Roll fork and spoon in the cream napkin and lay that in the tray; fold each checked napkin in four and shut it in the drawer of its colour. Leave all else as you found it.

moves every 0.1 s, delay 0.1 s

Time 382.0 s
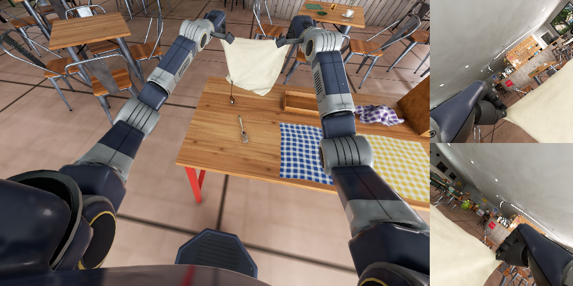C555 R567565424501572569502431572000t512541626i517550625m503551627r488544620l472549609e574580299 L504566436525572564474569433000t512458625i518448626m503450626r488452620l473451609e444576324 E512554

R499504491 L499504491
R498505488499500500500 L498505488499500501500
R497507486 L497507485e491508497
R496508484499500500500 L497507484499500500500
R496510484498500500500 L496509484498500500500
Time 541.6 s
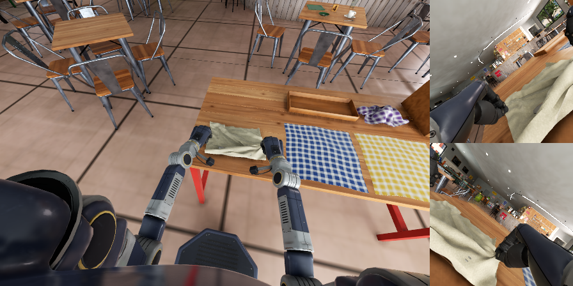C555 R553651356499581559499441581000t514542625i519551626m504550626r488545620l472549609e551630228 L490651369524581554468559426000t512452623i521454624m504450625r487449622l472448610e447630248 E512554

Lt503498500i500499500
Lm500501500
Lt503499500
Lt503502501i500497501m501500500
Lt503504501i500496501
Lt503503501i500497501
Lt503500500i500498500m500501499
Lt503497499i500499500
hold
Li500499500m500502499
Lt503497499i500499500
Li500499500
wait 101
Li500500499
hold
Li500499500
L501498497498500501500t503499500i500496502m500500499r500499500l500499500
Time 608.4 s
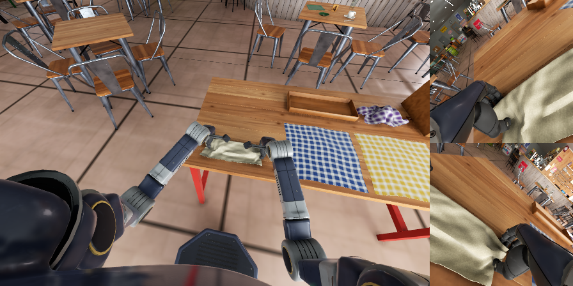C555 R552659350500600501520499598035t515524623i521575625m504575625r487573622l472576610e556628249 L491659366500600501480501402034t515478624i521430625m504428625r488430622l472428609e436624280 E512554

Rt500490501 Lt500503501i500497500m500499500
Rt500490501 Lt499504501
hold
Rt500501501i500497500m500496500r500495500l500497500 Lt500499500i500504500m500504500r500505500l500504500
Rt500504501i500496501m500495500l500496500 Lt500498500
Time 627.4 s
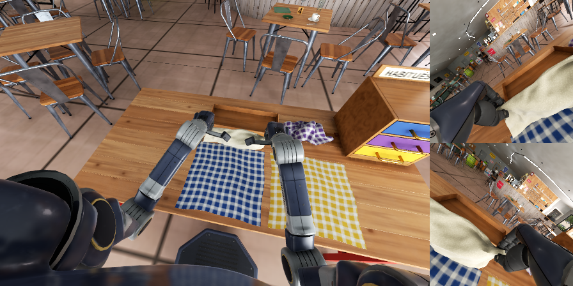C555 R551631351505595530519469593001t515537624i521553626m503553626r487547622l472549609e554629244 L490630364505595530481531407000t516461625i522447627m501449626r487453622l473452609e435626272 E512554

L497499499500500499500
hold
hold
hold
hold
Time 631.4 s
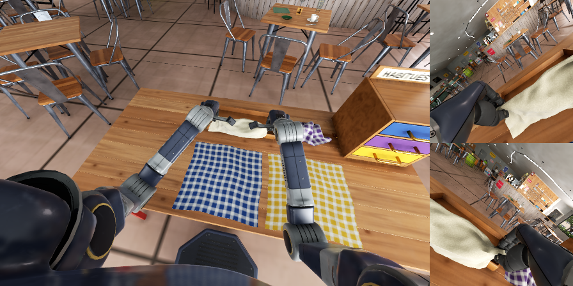C555 R557631371506595530519470593001t515538624i521553626m503553626r487547622l472549609e559624261 L497631384506595530481531407000t516461625i522447627m501449626r487453622l473452609e437618291 E512554

R508499526 L507499526
R507499524 L506500524e504485521
R506499522 L505501523
R505499522 L505501522
R504500522501499500500 L505501521
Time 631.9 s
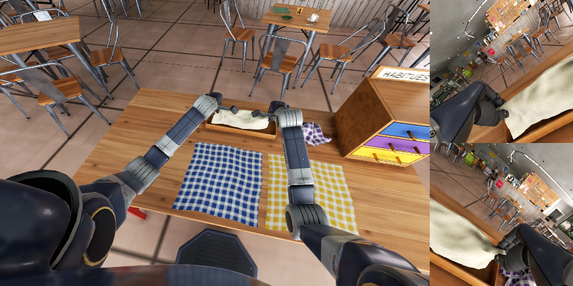C555 R561631384506595530519470593001t515537624i521553626m503553626r487547622l472549609e560618271 L500632398506595530481531407000t516461625i522447627m501449626r487453622l473452609e439611302 E512554

R504501522 L504501522501499500500
R504501522502500499500 L504502522
R504502522 L505502522502500500500
R504503520 L504503521
R504503518502500500500 L503503517502500499500
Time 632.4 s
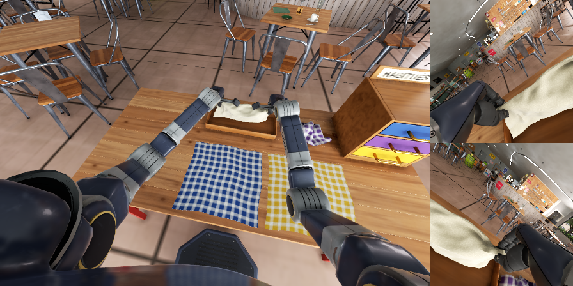C555 R563633397506595531518468593001t515538624i521553626m503553626r487546622l472549609e561612280 L503633410506595531482532407000t516461625i522447627m501449626r487453622l473452609e445604309 E512554

R504504515 L503503514
R503504510502500500500 L502503510
R501504505 L501504506502500500500
R500504501502500500500 L500505502
R500505500 L500506500502500500500
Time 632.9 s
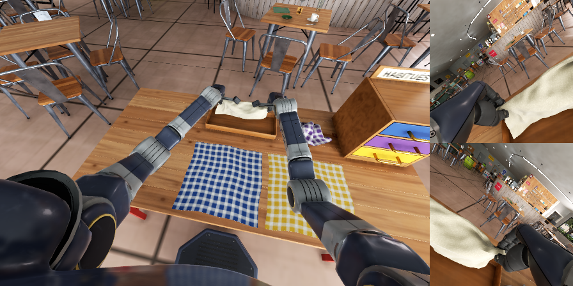C555 R564636403506594534518466592001t515538624i521553626m503553626r487546622l472549609e561609283 L504636416506594534482534408000t516461625i522447627m501449626r487453622l473452609e448602311 E512554

R500506499502500499500 L500506499502500499500
R500507499 L500507498
R500508499502500500500 L500507499502500500500
R500508499 L500508499
R500507499 L500508499501500500500
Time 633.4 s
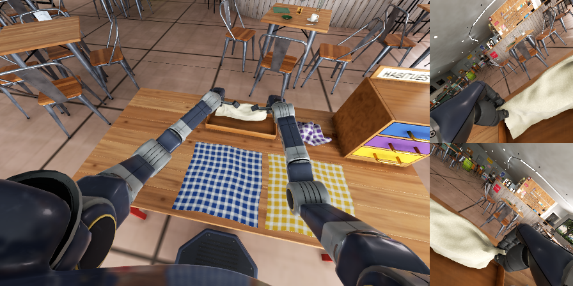C555 R564640403507593536518463591001t515538624i521554626m503553626r487546622l472549609e561610282 L504641416507593536482537409000t516461625i522447627m501449626r487453622l473452609e448603310 E512554

R500506498 L500507498
R499506497 L499506497
R499506496 L498505496
R499506494 L498505494
R499505493 L499505493
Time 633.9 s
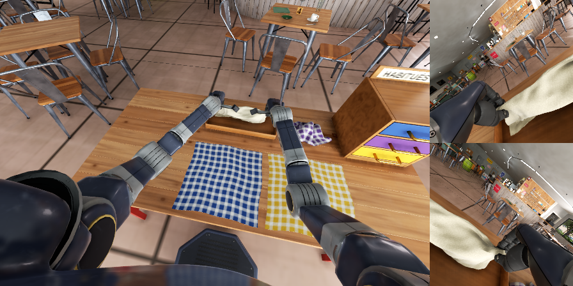C555 R564644402507593536518463591001t515538624i521554626m503553626r487546622l472549609e560612280 L504644415507593537482537409000t516461625i522447627m501449626r487453622l473452609e448605308 E512554

R499504493 L499504493
R499502494 L499503494
hold
R500500498
hold
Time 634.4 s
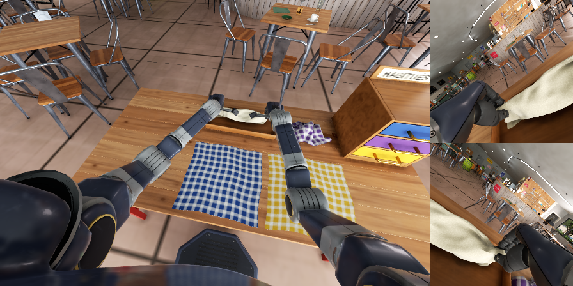C555 R564646400507593536518463591001t515538624i521554626m503553626r487546622l472549609e560613279 L503646413507593537482537409000t516461625i522447627m501449626r487453622l473452609e448607307 E512554

hold
hold
hold
R500498498
L499498498
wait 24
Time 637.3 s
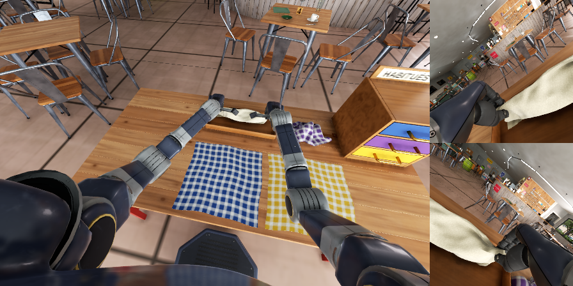C555 R564646400507593536518463591001t515538624i521554626m503553626r487546622l472549609e560613278 L503646413507593537482537409000t516461625i522447627m501449626r487453622l473452609e447607306 E512554

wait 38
R499499497 L500500497
R499501494 L499501495e497500501
R499502493 L498502493499500500500
R499502492499500500500 L498502492
R498502492 L499502492499500500500
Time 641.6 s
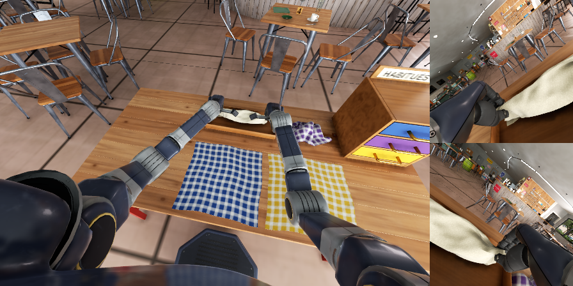C555 R563647397507593536518463591001t515538624i521554626m503553626r487546622l472549609e560615276 L503647411507593536482536409000t516461625i522447627m501449626r487453622l473452609e446608305 E512554

R498503492499500500500 L498503492499500500500
R499503492498500500500 L498503492499500500500
R499503493 L498503493498500500500
R499503494498500501500 L499502494498500501500
R499503494498500501500 L499503494498500501500
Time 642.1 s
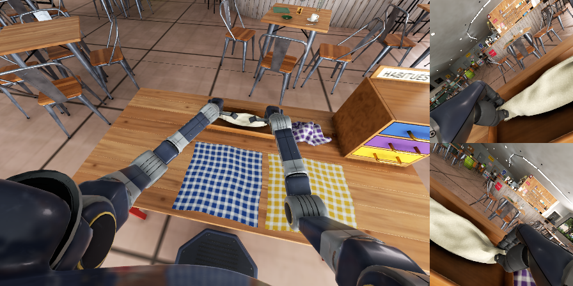C555 R562649394506594533518466592001t515538624i521554626m503553626r487546622l472549609e560616274 L502649407507594533482534408000t516461625i522447627m501449626r487453622l473452609e445610304 E512554

R499502494497500500500 L500503493497500501500
R499503494497500500500 L499503494497500501500
R499502495497500501500 L500502494497500500500
R499503495496500501500 L500502495496500500500
R499502496496500501500 L500502496496500501500
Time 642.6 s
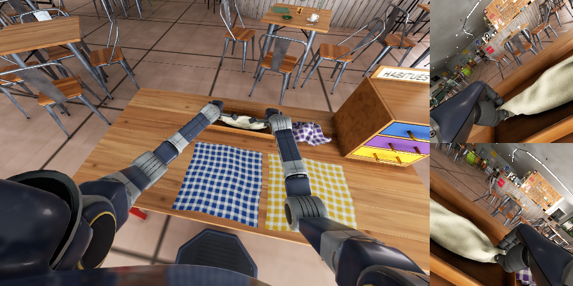C555 R562651391505596527518472594001t515538624i521554626m503553626r487546622l472549609e560617274 L502651404506596527482528406000t516461625i522447627m501449626r487453622l473452609e445610304 E512554

R499502498496500501500 L500502497496500501500
R499502499496500501500 L501502498496501501500
R498502500495500501500 L501502500495500501500
R498502499494500501500 L501502500495500501500
R499501500495500501500 L501502500495500501500
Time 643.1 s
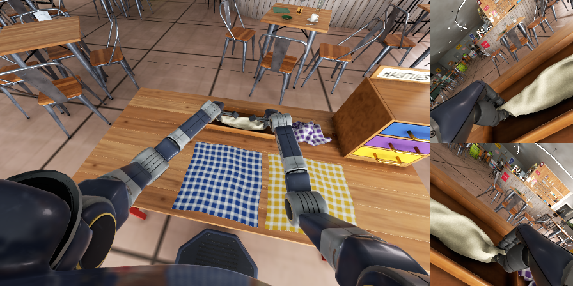C555 R561653391504598519519481596001t515538624i521553626m503553626r487546622l472549609e560614278 L502653404504598519481519404000t516461625i522447627m501449626r487453622l473452609e446607306 E512554

R499502499496500501500 L501501499496500501500
R499501499497500501500 L501501499497500501500
R500500499498500500500 L500500499498500500500
hold
hold
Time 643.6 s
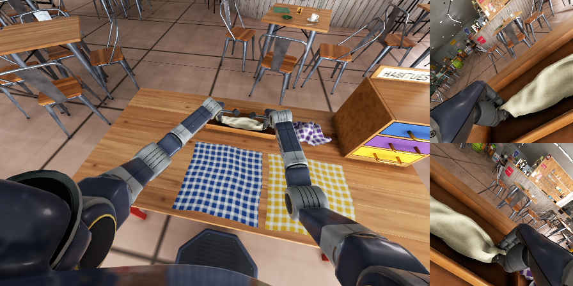C555 R561654391503599514519486597001t515537624i521553626m503553626r487546622l472549609e560612280 L503654404503599514481514403000t516461625i522447627m501449626r487453622l473452609e448605308 E512554

hold
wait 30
Rt504535482i498478490m502488494r500501500l500501501 Lt503461480i497523489r500499500l499499500
R500499499499500500500t503525490i499486494m502493496r500504500l500503501 L500499499499500500500t502473488i497516493m503507496r500497500l499497500
Rt501502498i500504499m501507499r500517502l499512501 Lt499496497i499499498m502495499r500489501l499489500
R500499500499500501500t500500499i500503499m501503499r500509500l500508500 L500499500499500501500t499499499i501500499m502497500r500493500l500493500
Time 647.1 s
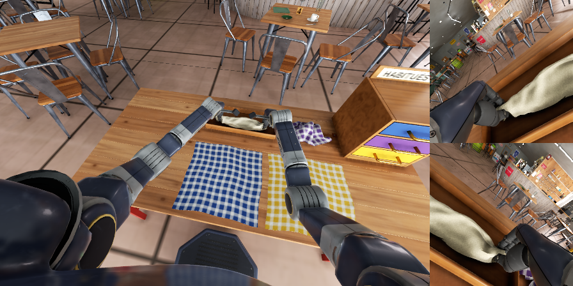C555 R561653391503599513519487597001t515537625i522554626m503553626r487549622l472551610e560612280 L503654404503599513481513403000t516461625i519445627m502449626r487452621l472450609e448605308 E512554

R500499500498500501500t499490500i499514500m501511499r501512499l500513500 L500499500498500501500t499509499i503492498m501489499r500491500l500489500
Rt499494501i499506499m501505499r500502498l501505499 Lt499506500i502496499m502494500r500496500l501496500
R500499499499500500500t500488501i499511499m500511500r500509499l501510500 L499498499499500500500t500513500i501488499m501488500r500491500l500489500
Rt500497500i500501499m500503500r500504500l501504500 L499498499t500504500i500496500m500497500r500494500l500495500
R501497499t500490500i500509500m500509500r500511500l500511500 L498497500t500510500i499490500m500491500r500488500l500488500
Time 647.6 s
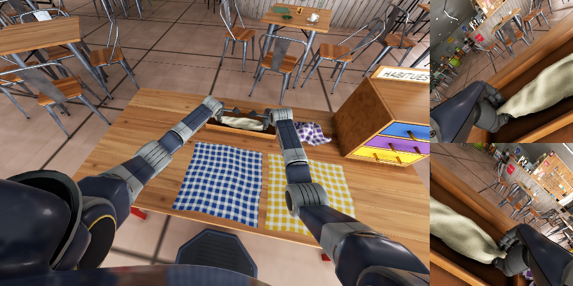C555 R561653391502599510519489598023t515528625i520566625m504566625r487564621l472566610e560611281 L503654404502599510481511402020t515471624i522436625m505436625r487439622l472435609e449604309 E512554

R501495499t500497500i501502501m500503500r500505500l500504500 L498495499t500503500i499497501m500497500r500494500l500495500
R502492499t500489500i500510500m500510500r500511500l500511500 L498492499t500511500i500489500m500489500r500489500l500489500
R502490498t500497500i500502500m500503500r500503500l500503500 L498491499t500503500i500498500m500497500r500497500l500497500
R503488498t500493500i500507500m500507500r500507500l500508499 L497489499t500509500i500492500m500491500r500491500l500491500
R503488498t500498500i500502500m500502500r500502500l500502499 L496487499t500503500i500498500m500498500r500497500l501497500
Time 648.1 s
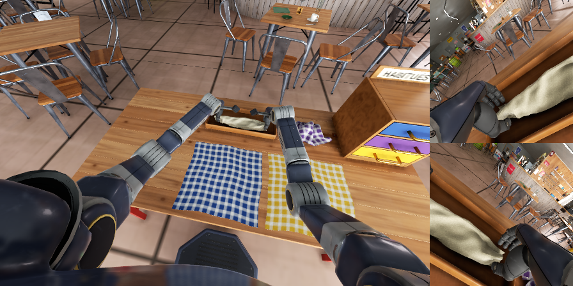C555 R562650391502599510519489598040t515519625i521574625m504575625r487575621l472577610e561611282 L502650404502599510481511402038t515480624i521427625m504427625r487427622l472424610e447603310 E512554

R502487498t500495500i500505500m500504500r500505500l500505500 L496487499t500506500i500494500m500495500r500494500l501495500
R502486498 L496487500
R502486498i500502500m500502500 L497486499
R502485497501500500500 L496485498501500500500m500499500
R502484495502500499500 L496483497502500500500
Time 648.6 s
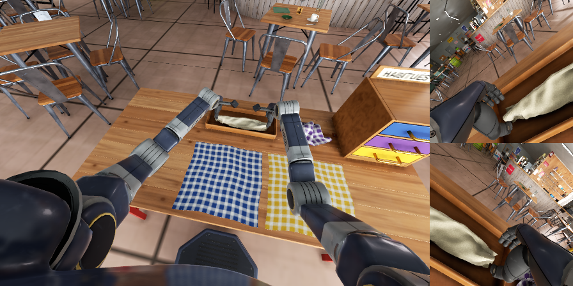C555 R563643390502599511519489598050t515514625i521579625m504579625r487580621l472582609e561610282 L500643404502599511481511402050t515486624i521421625m504421625r487421622l473419610e445603310 E512554

R502483494503500499500 L495482496503500499500e491499500
R501483494503500500500 L494483495503500499500
R501483494503500500500 L494484495503500499500
R501486494502500499500 L496487496
R501490495502500499500 L497490497502500500500
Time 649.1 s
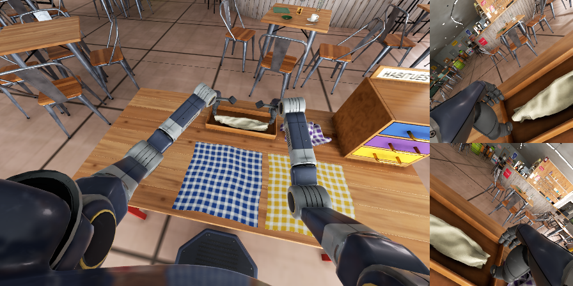C555 R564635388503599516519484597050t515514625i521579625m504579625r487580621l472582609e562612279 L497635403504599516481516403050t515486624i521421625m504421625r487420622l473419610e441604309 E512554

R500495497501500500500 L499494498
hold
R500499499 L500498499
hold
hold
R500499499 B497496500
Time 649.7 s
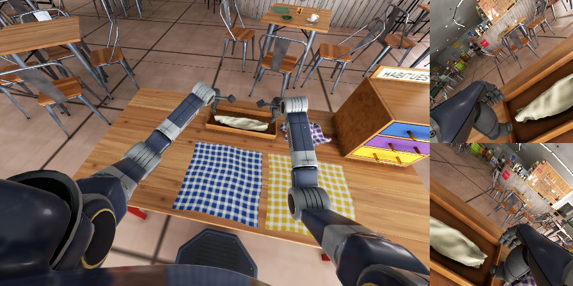C555 R565633387503598517519483597050t515514625i521579625m504579625r487580621l472582609e562613279 L497633402503598517481517403050t515486624i521421625m504421625r487420622l473419610e440604308 E512554

B492488500
B486480500
B481472500
B476465500
B471458500
